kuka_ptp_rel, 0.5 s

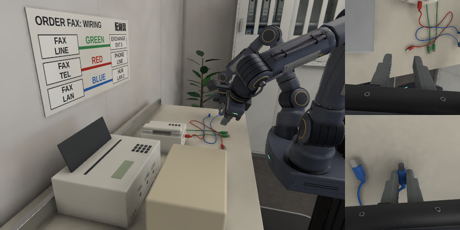R joints -21 28 -44 109 0 43 77, 412 -317 35, 0 0 -100, -100 9 0, 11. L joints -87 8 -117 106 29 74 -35, 383 280 227, 27 -55 -79, 1 -82 58, 33. Torso joints 417. Base. Camera 373 1021 492, 24 -91 -34, -97 -26 2

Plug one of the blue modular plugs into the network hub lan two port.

R: PTP_REL {A1 -12.19, A2 -6.65, A3 -10.25, A4 13.53, A5 -3.47, A6 -5.35, A7 17.60}
R: GRIP(7.3)
L: PTP_REL {A1 0.01, A2 -0.07, A3 0.09, A4 -0.02, A5 -0.07, A6 -0.05, A7 0.09}
